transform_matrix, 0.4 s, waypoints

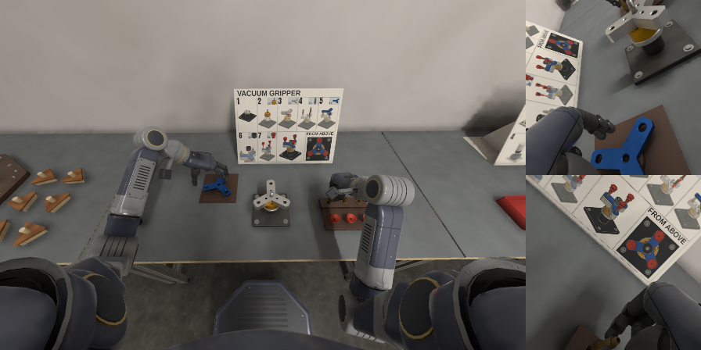R 424 -244 64, 0 0 -100, 100 9 0, 0, tips 15 37 124, 16 59 125, 6 45 63, -10 41 57, -22 41 52. L 495 196 61, 0 0 -100, -26 96 0, 96, tips 15 10 124, 23 -103 125, 6 -103 126, -10 -40 66, -22 -39 60. Base. Head 0 52. Camera 108 0 590, 61 0 -79, 0 -100 0
right matrix: -0.088 0.996 -0.003 0.424 0.996 0.088 -0.004 -0.244 -0.004 -0.004 -1.000 0.064; gripper: 0.000; thumb: 0.015 0.037 0.124; index: 0.016 0.059 0.125; middle: 0.006 0.045 0.063; ring: -0.010 0.041 0.057; little: -0.022 0.041 0.052
left matrix: -0.965 -0.262 -0.002 0.495 -0.262 0.965 0.002 0.196 0.002 0.003 -1.000 0.061; gripper: 0.096; thumb: 0.015 0.010 0.124; index: 0.023 -0.103 0.125; middle: 0.006 -0.103 0.126; ring: -0.010 -0.040 0.066; little: -0.022 -0.039 0.060
base: 0.000 0.000 0.000
head: 0.000 0.908

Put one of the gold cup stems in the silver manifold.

right matrix: -0.111 0.994 0.004 0.418 0.994 0.111 -0.006 -0.201 -0.006 0.004 -1.000 0.122; thumb: 0.016 0.047 0.121; index: 0.017 0.049 0.122; middle: 0.006 0.045 0.062; ring: -0.010 0.042 0.057; little: -0.022 0.042 0.051
left thumb: 0.015 0.009 0.124; middle: 0.007 -0.104 0.126; little: -0.021 -0.039 0.060
